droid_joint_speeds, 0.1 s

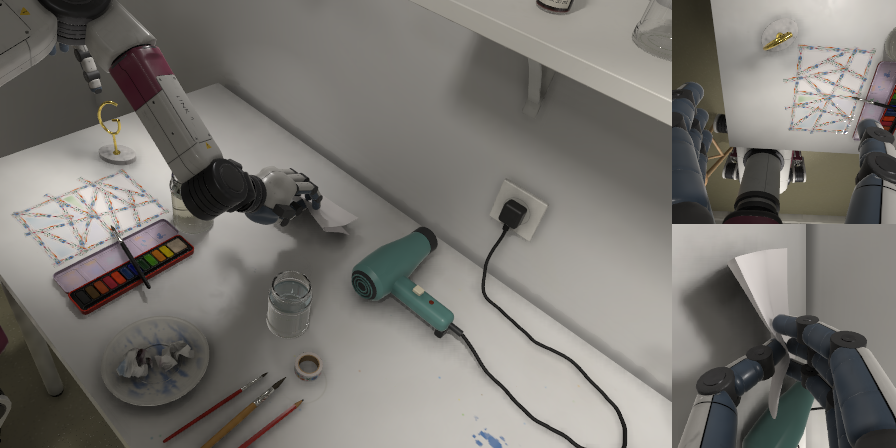R joints 137 -13 -51 110 -36 69 58, 733 -435 818, 84 1 -55, 55 1 84, 0, tips 0 -6 143, 23 0 144, 0 10 147, -23 4 146. L joints 147 7 84 94 120 86 -6, 528 -57 971, 0 0 -100, 0 -100 0, 126, tips 0 76 145, 23 -74 147, 0 -74 147, -23 -74 147. Torso joints 67. Camera 174 -947 1481, 58 45 -68, 69 -71 13

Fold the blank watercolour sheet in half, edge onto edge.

[-0.09, 0.04, 0.05, 0.21, 0.01, 0.13, -0.15, 1.00, 0.000, 0.000, 0.000, 0.000, 0.000, 0.000, 0.000, 0.000, 0.000, 0.000, 0.000, 0.000, -0.02, 0.00, -0.01, -0.03, -0.01, 0.00, -0.02, 0.00, 0.000, 0.000, 0.000, 0.000, 0.000, 0.000, 0.000, 0.000, 0.000, 0.000, 0.000, 0.000, 0.001]
